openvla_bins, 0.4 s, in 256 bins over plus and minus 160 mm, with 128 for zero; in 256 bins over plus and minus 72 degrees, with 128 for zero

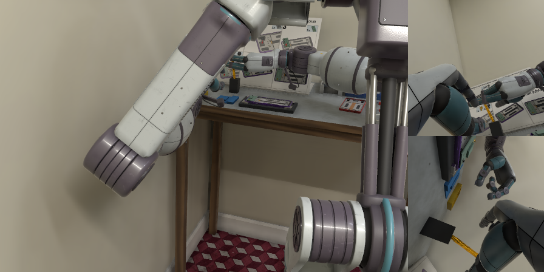R 112 -270 1579, -67 -18 72, -74 11 -66, 85, tips 21 -13 152, 21 129 153, 9 54 93. L 57 -199 1460, 43 5 90, 1 100 -6, 12, tips 22 -35 154, 23 -82 155, 9 -54 92. Base. Camera 1254, 3 -93 -37

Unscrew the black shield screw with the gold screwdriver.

127 126 129 115 136 127 181 128 128 128 128 128 128 128 128 128 128 128 128 128 128 128 27 128 128 128 128 128 128 128 128 128 128 128 128
